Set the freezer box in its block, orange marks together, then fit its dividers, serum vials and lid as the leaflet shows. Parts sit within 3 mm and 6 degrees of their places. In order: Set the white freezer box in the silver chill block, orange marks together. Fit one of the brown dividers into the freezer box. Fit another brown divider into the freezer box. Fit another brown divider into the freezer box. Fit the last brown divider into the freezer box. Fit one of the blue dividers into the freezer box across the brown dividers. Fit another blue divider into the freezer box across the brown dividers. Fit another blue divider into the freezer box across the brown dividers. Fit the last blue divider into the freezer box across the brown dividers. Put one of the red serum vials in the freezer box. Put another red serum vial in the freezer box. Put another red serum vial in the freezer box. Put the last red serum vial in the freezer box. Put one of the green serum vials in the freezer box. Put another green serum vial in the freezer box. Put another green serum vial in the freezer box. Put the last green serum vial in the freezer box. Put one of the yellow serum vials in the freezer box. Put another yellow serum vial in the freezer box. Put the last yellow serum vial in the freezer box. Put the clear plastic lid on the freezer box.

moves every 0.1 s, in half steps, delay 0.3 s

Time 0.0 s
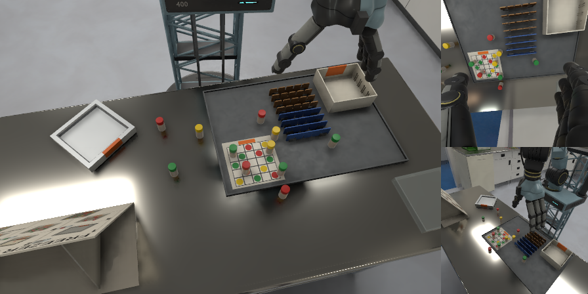C559 R550612362500600500600500504152t500408676i530590678m500590678r470590678e486491444

hold
R505506505500494500500t500503500i500497500m500497500r500497500
R514514514500482500500t500504502i500498501m500498501r500498501
R528526526500466500500t500514505i500493503m500493503r500493503
R544538534500452500500t500501499i500499499m500499499r500499499
R553546542500442500500t500506502i500497501m500497501r500497501
R552548551500438500500t500512503i500494501m500494501r500494501
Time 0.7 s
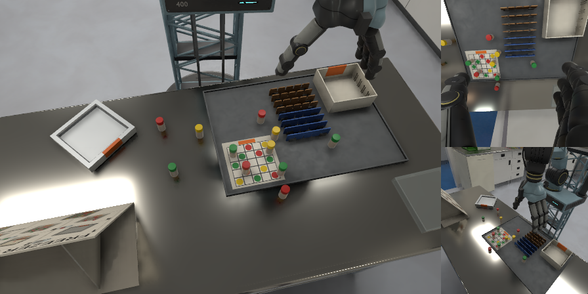C559 R552614364500600500599500513152t500410677i530588679m500588679r470588679e486491443

R551548555500436500500t500496498i500502499m500502499r500502499
R549548555500436498500t500502500i500499500m500499500r500499500
R553550553500436498500t500490496i500504498m500504498r500504498
R553548554500436500500t500494497
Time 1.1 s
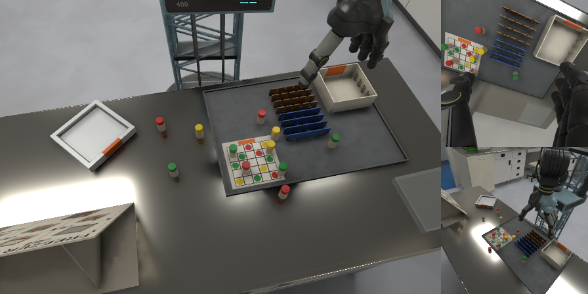C559 R563624374500600500585500553139t500420680i530583680m500583680r470583680e488493439

R553544555500436500500
R551544555500438498500
R549544553500438498500
R549546553502438500500
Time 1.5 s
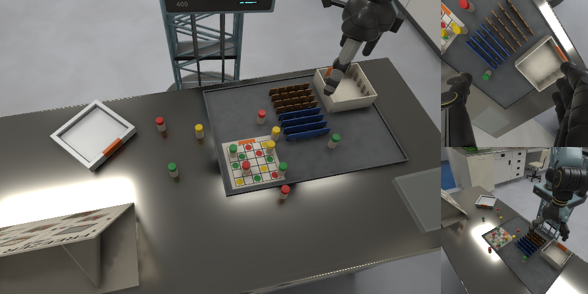C559 R574635386499600500550500587149t500413677i530586679m500586679r470586679e492497432

R546542546502446500500
R538536537500456498500
R526524526500468498500
R517516520500478498500
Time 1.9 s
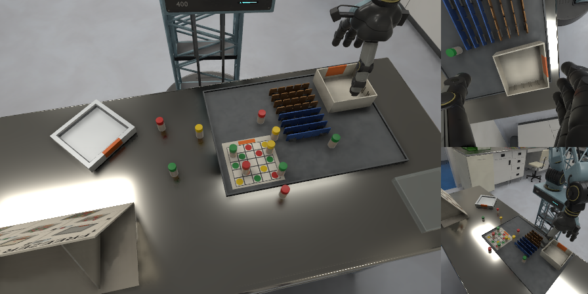C559 R585644397499600500505500600151t500412676i530586678m500586678r470586678e497502424

R512510510500484500500
R509506507500490500500
R507504503500494500500
hold
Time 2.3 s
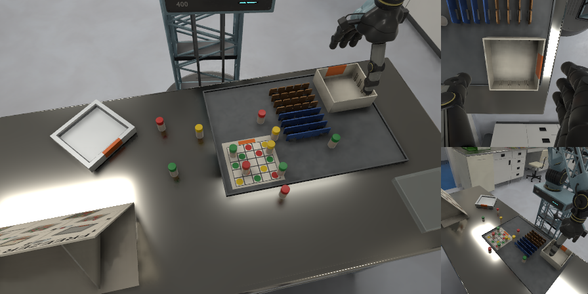C559 R590649402500600500483500599151t500412676i530586678m500586678r470586678e502506419

hold
R498502500
R496516501
R494534499
R493552495500502498500
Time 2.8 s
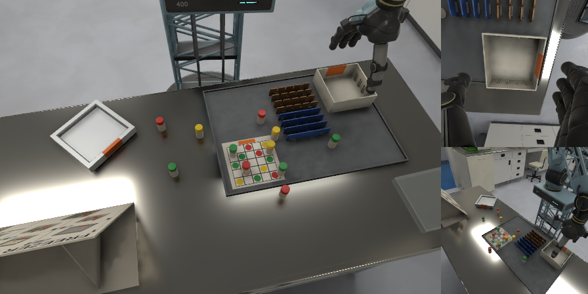C559 R591650403500600500479500598151t500412676i530586678m500586678r470586678e503507417

R495562491
R495556495
R496540499500500500500
R496526503
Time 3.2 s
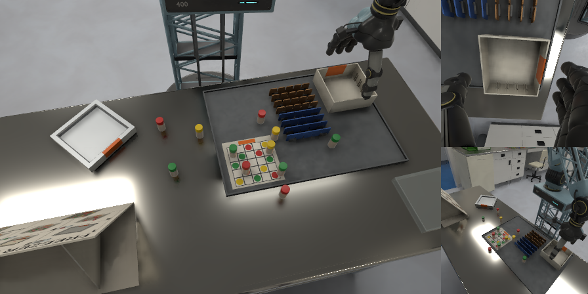C559 R590657403500600500480500598151t500412676i530586678m500586678r470586678e505510415

R498516502
hold
Rt500502500i500499500m500499500r500499500
R500500500t500506500i500495500m500495500r500495500
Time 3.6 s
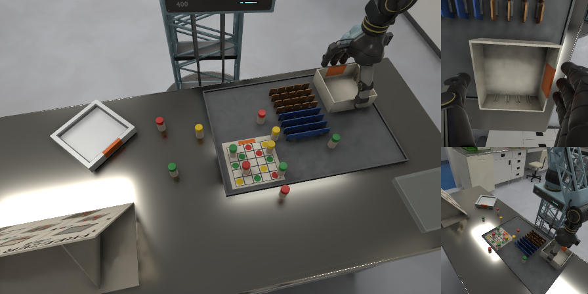C559 R589666402500600500480500598151t500412676i530586678m500586678r470586678e509514410

Rt500509500i500492500m500492500r500492500
Rt500511500i500490500m500490500r500490500
Rt500509500i500490500m500490500r500490500
Rt500503502i500498501m500498501r500498501
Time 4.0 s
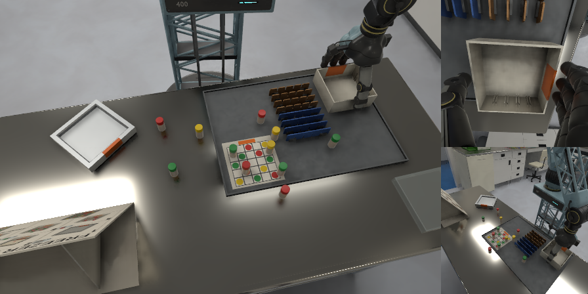C559 R589667402500600500480500598147t500414676i530584678m500584678r470584678e510515410

Rt500513504i500495502m500495502r500495502
Rt500526504i500489502m500490502r500490502
R498496500t500529503i500487502m500487502r500487502
R498476502t500529501i500484501m500484501r500484501
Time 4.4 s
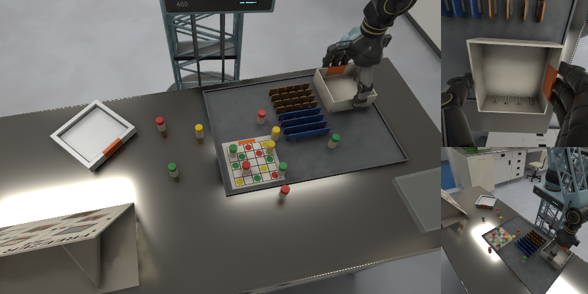C559 R590668402500600500480500598130t500421676i530575678m500575678r470575678e510515410

R498450500t500529501i500483502m500483502
R491418497500504500500
R474404492500510500500m500484502r500484502
R431430484502526502500
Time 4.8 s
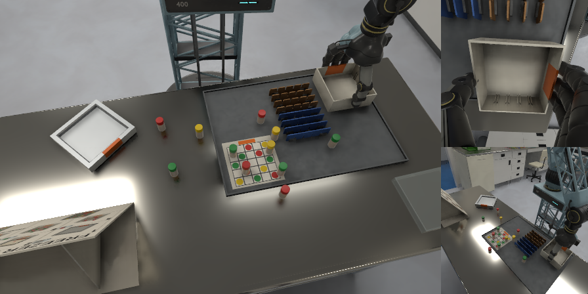C559 R589666402500600500480500598127t500425678i530575679m500575679r470575679e509514411

R387470477502542502500
R370492470502548502500
R369494468502550502500
R371498467502550502500
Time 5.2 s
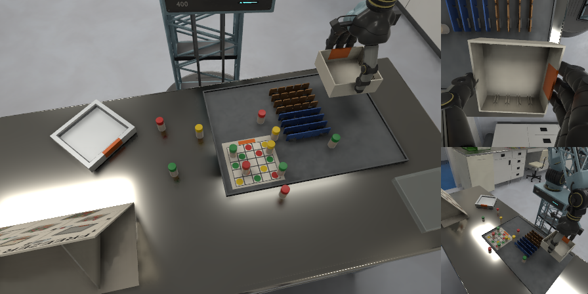C559 R583649401500600500489500599127t500424677i530575679m500575679r470574679e497504421

R369502468502550502500
R368504470502550502500
R368504472502548502500
R370500472500548502500
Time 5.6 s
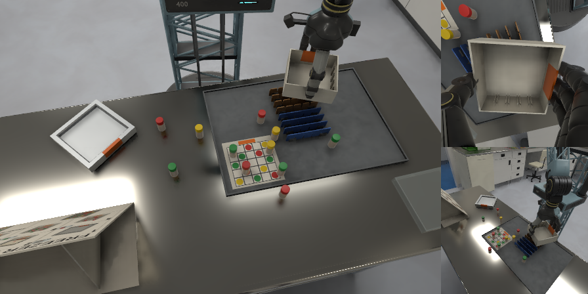C559 R555648394500600501526499597127t500424677i530575679m500575679r470574679e484496432

R374498473500550502500
R374498473502550502500
R372502471502548502500
R370504470502548502500
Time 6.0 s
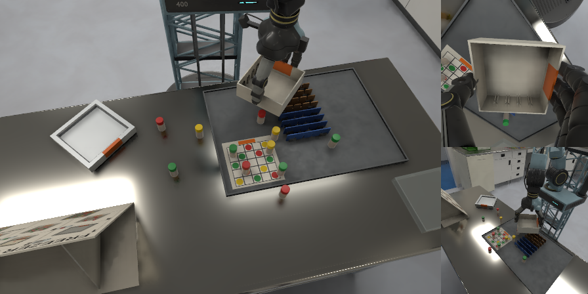C559 R527648387501600502559498581127t500424677i530575679m500575679r470574679e474492441

R370502472500550502500
R370498470500550502500
R368494470500548502500
R368496470502550502500
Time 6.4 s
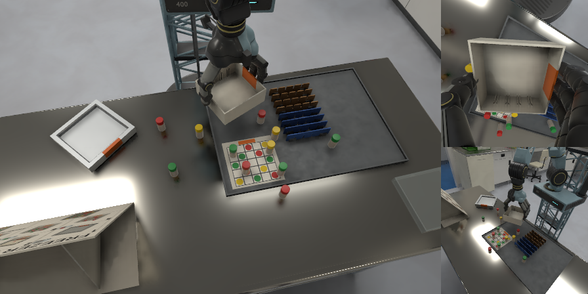C559 R500649381502600504584496554127t500424677i530575679m500575679r470574679e467491446

R366498474502550502500
R367500478500548502500
R370500482500548502500
R374500481500550500500
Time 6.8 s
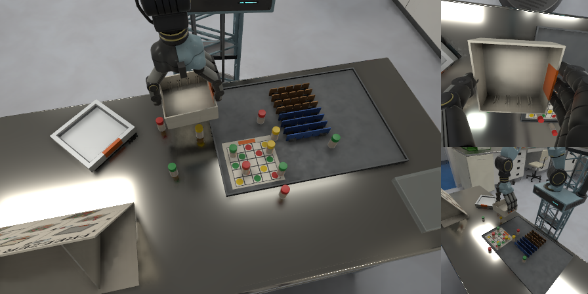C559 R472648374503600504598496519127t500424677i530575679m500575679r470574679e459492447

R375498477500550500500
R372502473500548502500
R372510471500546502500e444528476
R388514473500540500500e446530476
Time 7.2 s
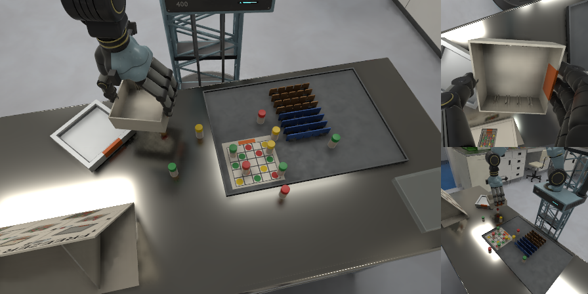C559 R444648370505600503598495482127t500424677i530575679m500575679r470574679e450494446

R411512477500532500500
R441510483500522502500
R462512488500516502500
R479514493
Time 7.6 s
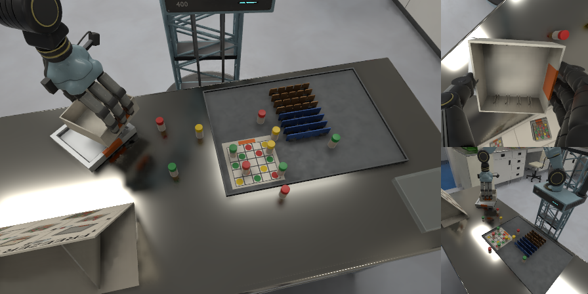C559 R417650364507600502587495450127t500424677i530575679m500575679r470574679e439500441

R491514497498504500500
R500508498
hold
hold
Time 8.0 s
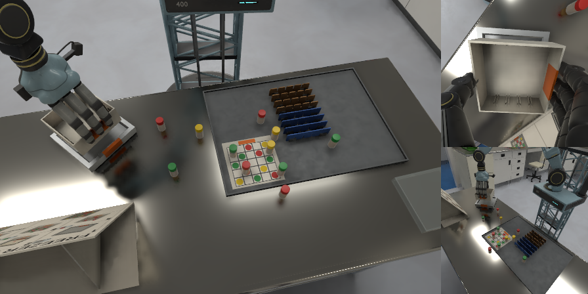C559 R408653361507600502579495439127t500424677i530575679m500575679r470574679e434503437

hold
R502504502
R503508504
R501510504
R501508504
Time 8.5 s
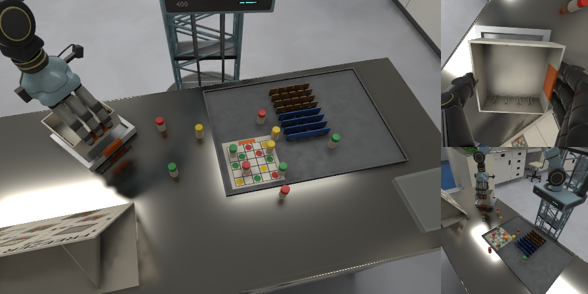C559 R407654360507600501579495439127t500424677i530575679m500575679r470574679e433504437

R501508506
R503510506
R503510504500498502500
R501508504
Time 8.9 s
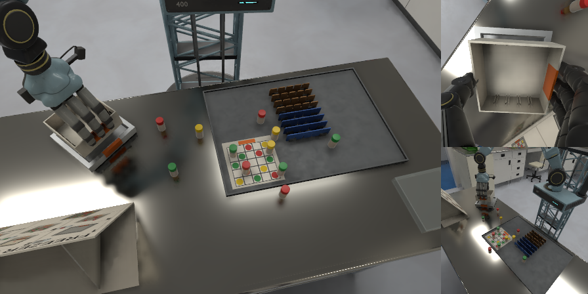C559 R408656361507600501579495439127t500424677i530575679m500575679r470574679e433504436

R501508504
R501510504
R500512502
R500510500
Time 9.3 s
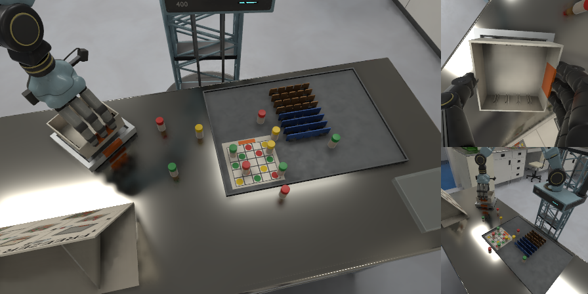C559 R408658362506600501580496440127t500424677i530575679m500575679r470574679e433505436

R500510500
R498508500t500528501r500483502
R496508499
R498506498
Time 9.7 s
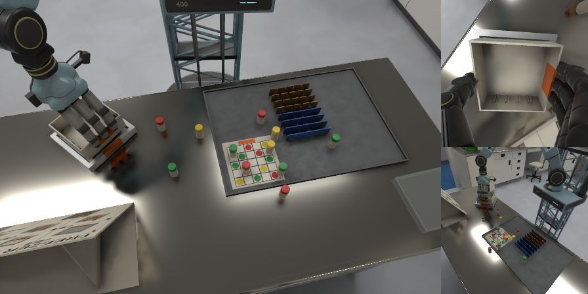C559 R408660362506600501580496440127t500424677i530575679m500575679r470574679e432505435

R500508498501500504500
R502510500499500506500
R504512501497500509500t500526502i500484502r500484502
R504512501
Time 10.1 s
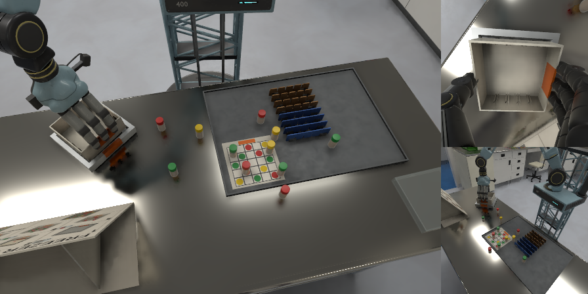C559 R408662362506600501579496439127t500424677i530575679m500574679r470574679e431506434

R504512499499498504500
R502512500501498504500
R498500500502500500500t500525502i500486502m500486502r500486502
Rm500487502
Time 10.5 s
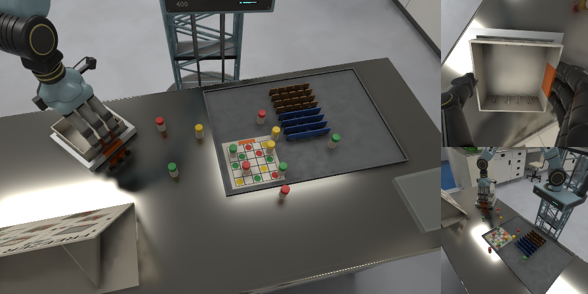C559 R408664362502600500579499439127t500424677i530574679m500574679r470574679e434506432

hold
R500500500
hold
hold
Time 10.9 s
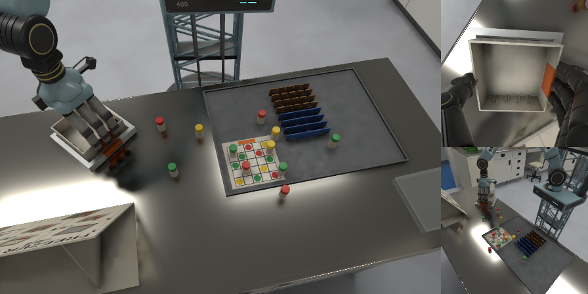C559 R408664362502600499579498439127t500424676i530574679m500574679r470574679e433506432

R498482498
R498464498502498498500t500524502i500487502
R496456499503498495500
R493460497503500493500
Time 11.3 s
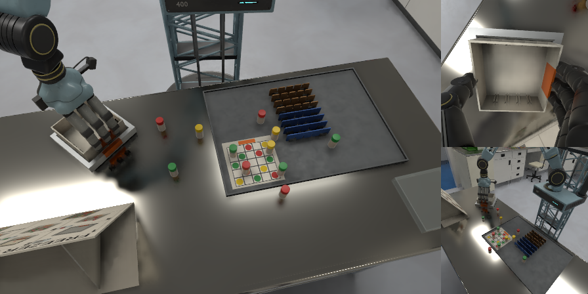C559 R408664362502600500579498439127t500424676i530574679m500574679r470574679e434506432

R495470495
R496478499501500496500
R498486500500500498500
hold
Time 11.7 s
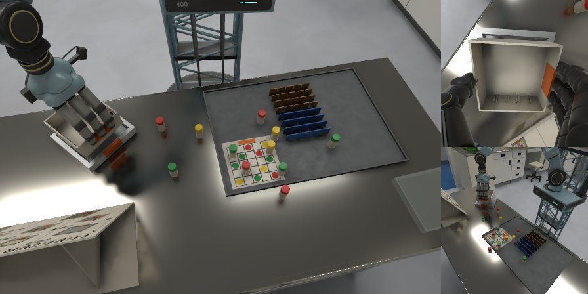C559 R407655362505600501580496439127t500424676i530574679m500574679r470574679e434504436

hold
hold
hold
R500504500
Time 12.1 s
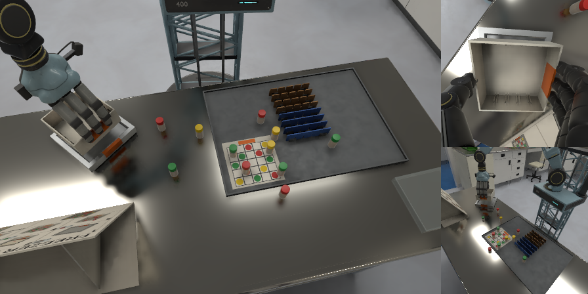C559 R407653362506600501579496439127t500424676i530574679m500574679r470574679e434503438

R502508502
R504510501
R505510503500502498500
R505510503
R502512502
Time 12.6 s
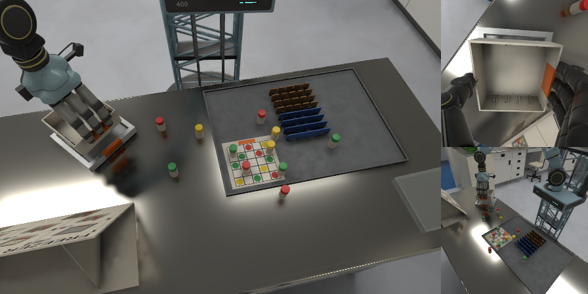C559 R407654362506600501579496439127t500424676i530574679m500574679r470574679e434503437

R504512501
R504510501t500523502m500488501r500487502
R502510502
R500510502
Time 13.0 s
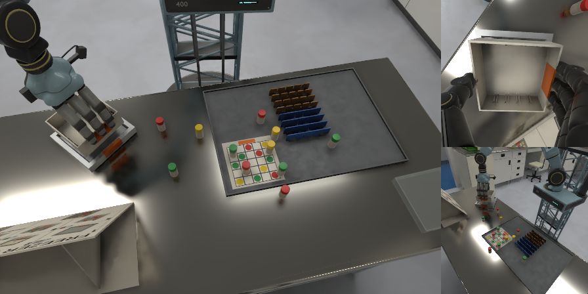C559 R408656362507600501579495439127t500424676i530574679m500574679r470574679e433504437

R500510500
R498510500
R496508499
R494506499t500522503i500488502m500488502
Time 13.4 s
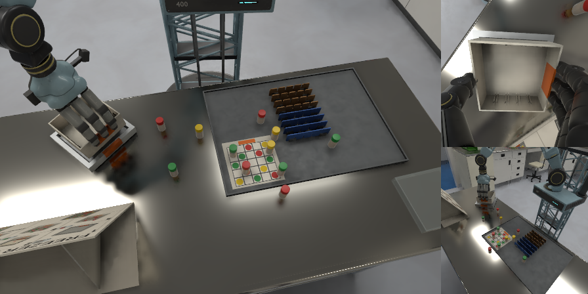C559 R409659363507600501579495439127t500424676i530574679m500574678r470574679e432505435

R496506501498500502500
R502508502499500504500
R504510501499500506500t500522502
R504510499499500508500
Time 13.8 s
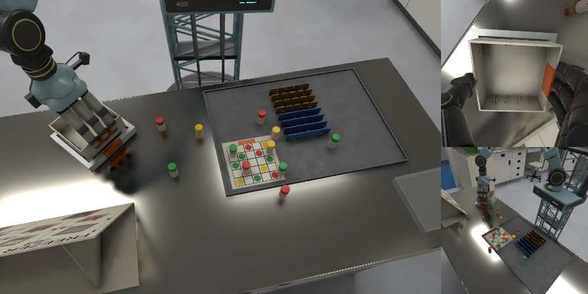C559 R408661362507600501579495439127t500423676i530574679m500574678r470574679e431506434

R504510499499500508500
R504508499
R502508502
hold
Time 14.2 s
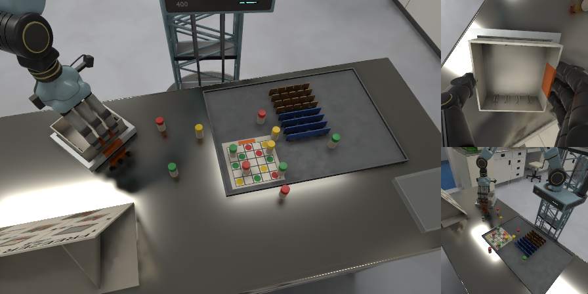C559 R408663362503600500579497439127t500423676i530574679m500574679r470574679e433506433

R500504500500502502500
R502502500
hold
R500500500500500500500
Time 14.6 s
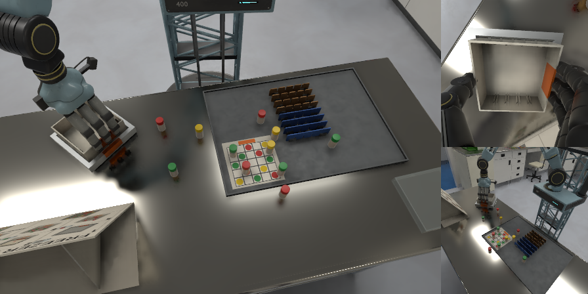C559 R409664362501600499579498439127t500423676i530574679m500574679r470574679e434506432

hold
hold
hold
Rt500516502i500491501m500491501r500491501
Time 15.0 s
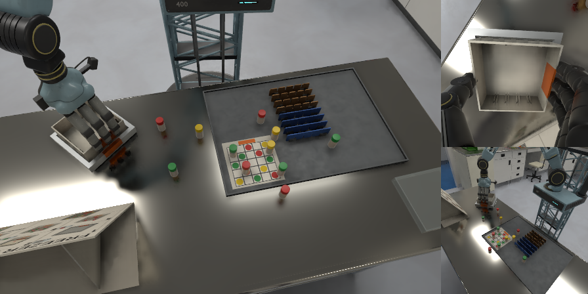C559 R409664362501600499579498439127t500423676i530574679m500574679r470574679e434506432

Rt500505501i500498501m500498501r500497501
Rt500499500i500501500m500501500r500501500
hold
Rt500499500i500501500m500501500r500501500
Ri500501500m500501500r500501500
Rt500497500i500504500m500504500r500504500
Rt500493500i500507500m500507500r500507500
Rt500491500i500509500m500508500r500509500
Rt500494500i500506500r500506500
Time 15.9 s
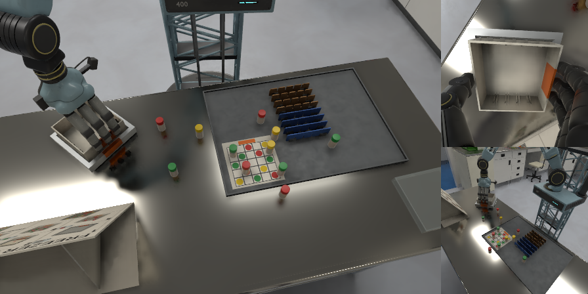C559 R409664362501600499579499439132t500421676i530576679m500576678r470576678e435506432

hold
Rm500501500
R500496500t500499500m500501500
R500476498t500497500i500503500m500503500r500503500
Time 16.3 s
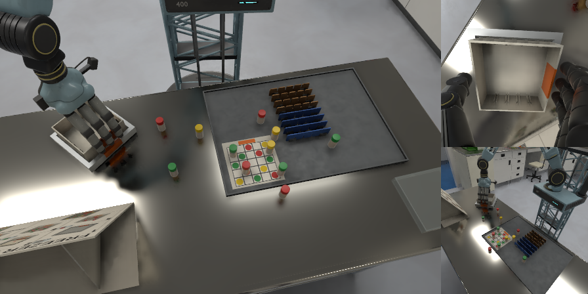C559 R409664362501600499579499439149t500412676i530586679m500585678r470585678e435506432

R506452501502496500500t500503500i500499500m500498500r500499500
R532432511502484502500t500507500i500495500m500494500r500494500
R562430521502470502500t500511500i500490500m500490500r500490500
R597458525500454502500t500511499i500490499m500490499r500489499
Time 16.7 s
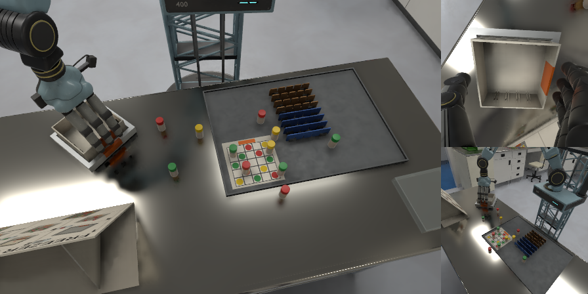C559 R409661362501600499579499439152t500411676i530588678m500587678r470587678e435505433

R618490528503442504500i500490499m500490499r500490499
R628508531503438504500t500506500i500490500m500490500r500490500
R629506535503438504500t500505500i500490500m500489500r500490500
R629504539500438502500t500506500i500489500m500489500r500489500
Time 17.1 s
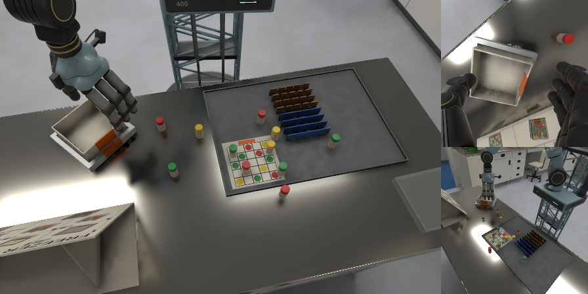C559 R424650367499600500592501462129t500423676i530576678m500575678r470575678e445497443

R631502538500436502500t500507500i500489500m500488500r500488500
R631504538500436502500t500508500i500489500m500489500r500488500
R629506539500438502500t500509500i500488500m500488500r500488500
R625508537500438502500t500509500i500488500m500488500r500488500
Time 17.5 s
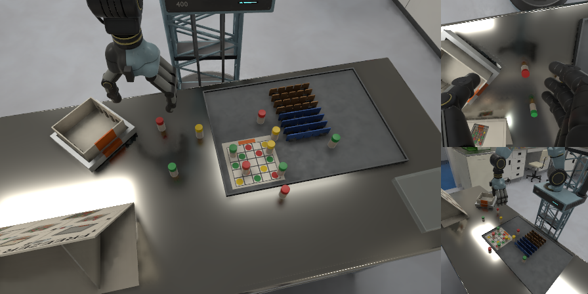C559 R452651375496600499600504508110t500429676i530564678m500562678r470563678e456492447

R621510538498438502500t500510500i500488500m500488500r500489500
R624508539498438500500t500510500i500489500m500488500r500489500
R626504539498438500500t500510500i500488500m500488500r500488500
R627504539498438500500t500510500i500488500m500488500r500488500
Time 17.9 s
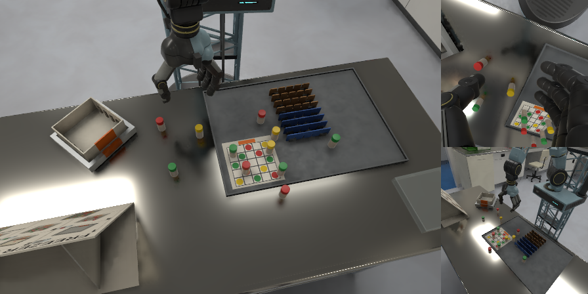C559 R479652383493600496585508552087t500438676i530550678m500548678r470548678e466489451

R627508539498436500500t500510500i500488500m500488500r500488500
R627510539498438500500t500511500i500488500m500488500r500488500
R625510537498438498500t500512500i500488500m500488500r500488500
R625510535498438498500t500512500i500488500m500488500r500488500
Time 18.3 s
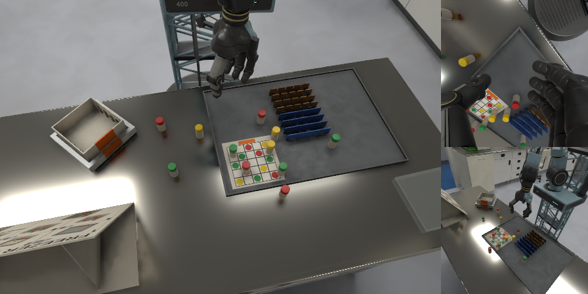C559 R506653392494599492552510585062t500449676i530536678m500534678r470535678e474488452

R621510534496440499500t500512500i500488500m500488500r500488500
R601514527497450496500t500512500i500489500m500495500r500495500
R578518520497462496500t500513500i500494500m500495500r500495500
R550522510500474498500t500513500i500496500m500497500r500496500
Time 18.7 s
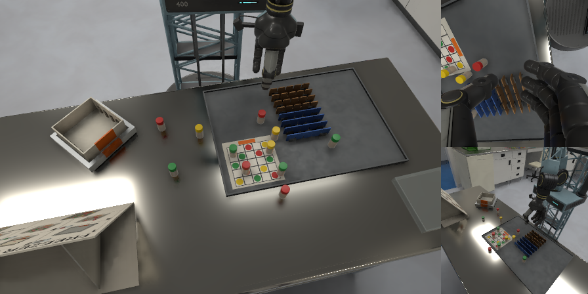C559 R533655400498599487508513599035t500461676i530522678m500520678r470521678e482490447

R531524507500484498500t500513500
R515520504500492498500t500503500r500499500
R505516503t500507497i500495498m500495498r500495498
Rt500503500i500500499m500499500r500499500
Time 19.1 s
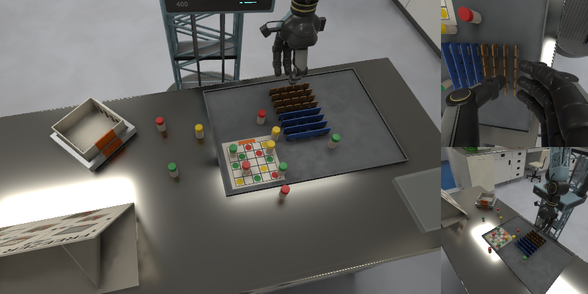C559 R548660404502599486482514597015t500475676i530514678m500514678r470514678e489493439

Rt500503500
Rt500506498i500498499m500498499r500498499
R500500500t500514494i500493498m500493497r500493497
R500504498t500502500i500501500m500501500r500501500
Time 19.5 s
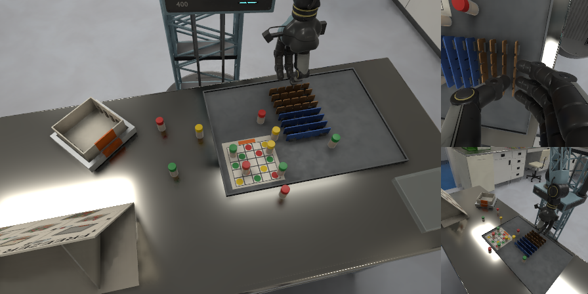C559 R549662404503599486480514597006t500482675i530511677m500511678r470512678e491495436

R499518496t500501500i500501500m500501500r500501500
R497532494t500496503i500505502m500504502r500505502
R497536496
R498530500i500502501m500502501
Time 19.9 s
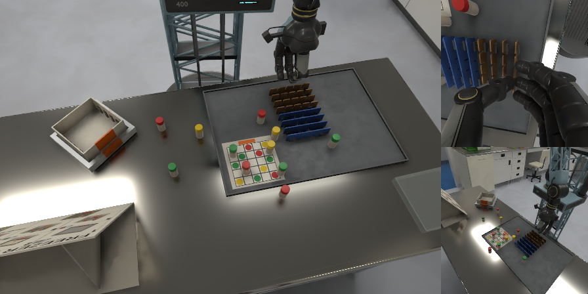C559 R549663404503599486480514597000t500488674i530510677m500510677r470509677e491495435

R498522502
R498516500
R500508500
Ri500498500m500498500r500498500
